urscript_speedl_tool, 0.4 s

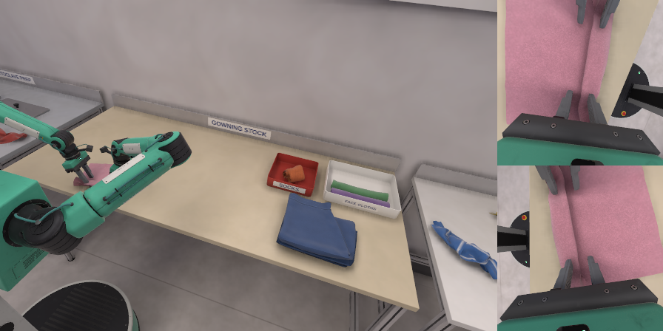R -554 872 923, -30 95 -3, 11 6 99, 30. L -703 872 936, 28 95 -9, -11 -6 -99, 30. Base. Camera 901, 4 62 78, 100 -7 0

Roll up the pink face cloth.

speedl(in_tool([-0.017, -0.001, -0.037, -0.05, -0.17, -0.02]), a=5) # right
rq_move(165) # right
speedl(in_tool([-0.016, -0.003, -0.036, 0.06, -0.17, 0.01]), a=5) # left
rq_move(164) # left
set_base([0.000, 0.000, 0.000])
